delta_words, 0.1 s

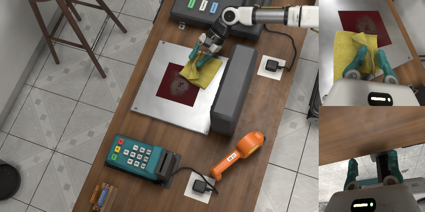R 392 1198 911, -1 100 0, 36 0 93, 72. L -43 1205 646, -66 59 -47, -63 -8 77, 22. Camera 1256, -13 92 37, 99 14 0

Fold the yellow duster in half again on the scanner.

R right 0 L right 7 up 16 near 3 tipnear 1 tipright 3
